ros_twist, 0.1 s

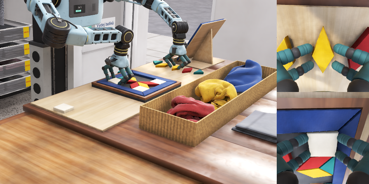R 367 -55 30, -13 0 -99, -99 -1 13, 48, tips 19 -32 116, 19 32 116, -19 31 116, -19 -32 117. L 409 386 8, 0 -1 -100, 100 2 0, 32, tips 19 24 109, 19 -24 109, -19 -24 109, -19 24 109. Base. Camera 1428 -1368 594, -55 77 -34, 80 60 5

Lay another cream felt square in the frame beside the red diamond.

right_twist: {linear: {x: 0.000, y: 0.000, z: 0.000}, angular: {x: 0.00, y: 0.00, z: 0.00}}
right_gripper: {position: 0.045}
right_thumb: {thumb_x: 0.000, thumb_y: -0.016, thumb_z: 0.007}
right_index: {index_x: 0.000, index_y: 0.025, index_z: 0.010}
right_middle: {middle_x: 0.000, middle_y: 0.025, middle_z: 0.010}
right_ring: {ring_x: 0.000, ring_y: -0.030, ring_z: 0.011}
left_twist: {linear: {x: 0.000, y: 0.000, z: 0.000}, angular: {x: 0.00, y: 0.00, z: 0.00}}
left_gripper: {position: 0.023}
left_thumb: {thumb_x: 0.000, thumb_y: -0.016, thumb_z: 0.000}
left_index: {index_x: 0.000, index_y: 0.015, index_z: 0.000}
left_middle: {middle_x: 0.000, middle_y: 0.016, middle_z: 0.000}
left_ring: {ring_x: 0.000, ring_y: -0.015, ring_z: 0.000}
cmd_vel: {linear: {x: 0.000, y: 0.000}, angular: {z: 0.00}}
